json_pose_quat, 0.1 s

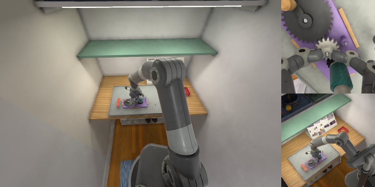R 548 316 49, 0 0 -100, 94 -35 0, 13, tips 0 -21 158, 30 95 177, 0 16 160, -30 99 175. Base. Camera 17 170 787, 65 12 -75, 18 -98 0
{"arm": {"position": [0.548, 0.316, 0.049], "rotation": [0.001, -0.821, -0.570, -0.002], "gripper": 0.013, "thumb": [0.000, -0.021, 0.158], "index": [0.030, 0.095, 0.177], "middle": [0.000, 0.016, 0.160], "ring": [-0.030, 0.099, 0.175]}, "base": [0.000, 0.000, 0.000]}

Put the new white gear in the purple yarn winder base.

{"arm": {"position": [0.548, 0.316, 0.044], "gripper": 0.000, "thumb": [0.000, -0.015, 0.155], "middle": [0.000, 0.005, 0.155]}}
